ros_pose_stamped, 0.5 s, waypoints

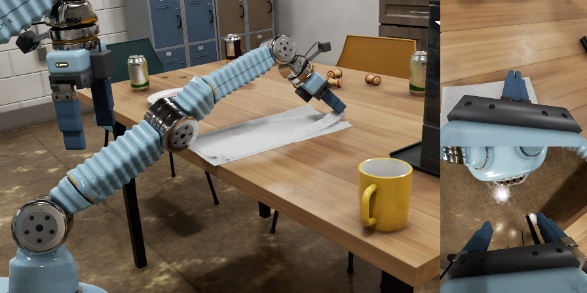R 313 13 207, 0 0 -100, 0 100 0, 94. L 667 654 42, 64 26 -72, 38 -93 0, 2. Camera 680 -666 439, -23 91 -35, 97 21 -8
right_pose: {position: {x: 0.3126, y: 0.0133, z: 0.2069}, orientation: {x: 0.000, y: -1.000, z: 0.001, w: 0.001}}
right_gripper: {position: 0.0940}
left_pose: {position: {x: 0.6672, y: 0.6542, z: 0.0416}, orientation: {x: -0.910, y: -0.178, z: -0.368, w: 0.073}}
left_gripper: {position: 0.0022}

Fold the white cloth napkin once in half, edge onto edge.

right_pose: {position: {x: 0.3126, y: 0.0134, z: 0.2068}, orientation: {x: 0.000, y: -1.000, z: 0.001, w: 0.001}}
left_pose: {position: {x: 0.6688, y: 0.6526, z: 0.0453}, orientation: {x: -0.910, y: -0.178, z: -0.368, w: 0.072}}
left_gripper: {position: 0.0046}
